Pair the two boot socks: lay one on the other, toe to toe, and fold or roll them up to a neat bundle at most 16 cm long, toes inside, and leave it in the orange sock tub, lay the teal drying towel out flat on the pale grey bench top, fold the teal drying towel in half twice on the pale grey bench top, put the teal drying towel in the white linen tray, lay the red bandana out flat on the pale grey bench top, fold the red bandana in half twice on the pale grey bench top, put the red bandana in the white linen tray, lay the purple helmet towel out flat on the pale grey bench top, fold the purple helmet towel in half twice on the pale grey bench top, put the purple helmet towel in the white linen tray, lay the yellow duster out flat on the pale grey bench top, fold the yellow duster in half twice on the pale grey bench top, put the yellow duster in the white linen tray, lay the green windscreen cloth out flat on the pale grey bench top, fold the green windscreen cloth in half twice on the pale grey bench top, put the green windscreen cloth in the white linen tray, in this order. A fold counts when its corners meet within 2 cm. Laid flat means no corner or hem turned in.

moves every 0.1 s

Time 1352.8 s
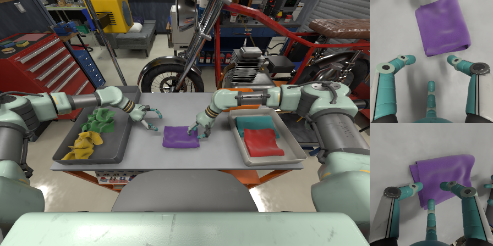C552 R512639340458590490426472562041t500471647i525515647m475514647e594561315 L456637355561579500520485403074t500545647i539478647m461478646e382561302 E500552

R500506499
R499509499
R499510498500499500500
R500511498501499500500
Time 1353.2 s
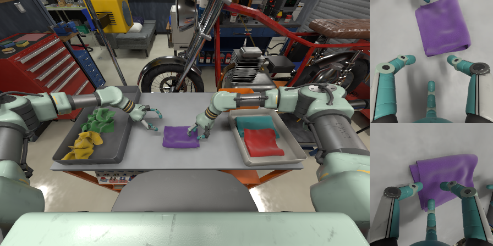C552 R511642340458590490426473562041t500471647i525515647m475514647e593563315 L456637355561579500520485403074t500545647i539478647m461478646e382561302 E500552

R500511498
R501511498502500501500
R501510498502500501500
R501507499502500501500
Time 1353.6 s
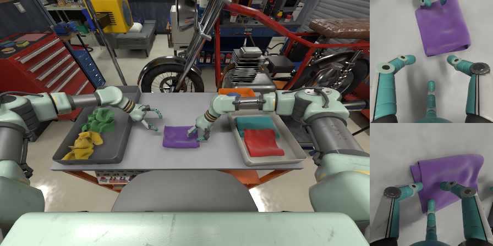C552 R511646340458590491426471561041t500471647i525515647m475514647e593566314 L456637355561579500520485403074t500545647i539478647m461478646e382561302 E500552

hold
hold
R501500499501500500500 L500499499
Rt500498500
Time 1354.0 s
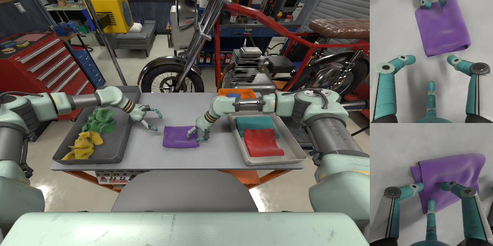C552 R511647340457590492426470560041t500473646i525515647m475514647e593566314 L456637355561579500520485403074t500545647i539478647m461478646e382561302 E500552

hold
hold
R500500500500504500500t500494501i503502500m497502500
R500499501499507500500t500493501
